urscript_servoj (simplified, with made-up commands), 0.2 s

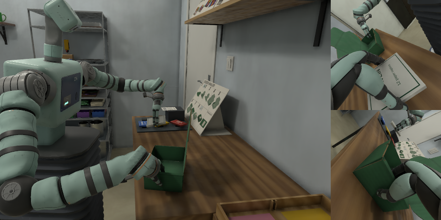R joints 20 45 -11 103 107 -74 -50, 477 -219 837, 33 21 -92, 10 96 26, 8, tips 12 29 104, 17 49 105, 4 50 105. L joints 39 66 -29 106 128 -86 -28, 437 237 901, -1 -3 -100, -3 100 -3, 81, tips 13 17 100, 18 -93 103, 4 -92 105. Torso joints 229. Camera 490 -896 1276, 0 96 -27, 100 1 2
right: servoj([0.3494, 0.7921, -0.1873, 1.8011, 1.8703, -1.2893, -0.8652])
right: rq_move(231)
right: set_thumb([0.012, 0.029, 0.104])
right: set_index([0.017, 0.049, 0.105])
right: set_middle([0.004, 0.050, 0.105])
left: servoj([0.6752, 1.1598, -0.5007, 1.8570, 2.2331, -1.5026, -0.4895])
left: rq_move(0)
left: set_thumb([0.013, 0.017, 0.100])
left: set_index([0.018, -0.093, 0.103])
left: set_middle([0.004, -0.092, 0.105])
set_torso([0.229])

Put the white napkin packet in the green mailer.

right: servoj([0.3486, 0.7919, -0.1865, 1.8009, 1.8716, -1.2891, -0.8666])
right: rq_move(255)
right: set_thumb([0.013, 0.032, 0.103])
right: set_index([0.017, 0.048, 0.104])
right: set_middle([0.004, 0.048, 0.104])
left: servoj([0.7734, 1.0693, -0.5718, 1.8361, 2.1746, -1.5072, -0.4246])
left: set_thumb([0.012, 0.012, 0.102])
left: set_index([0.017, -0.085, 0.106])
left: set_middle([0.004, -0.087, 0.105])
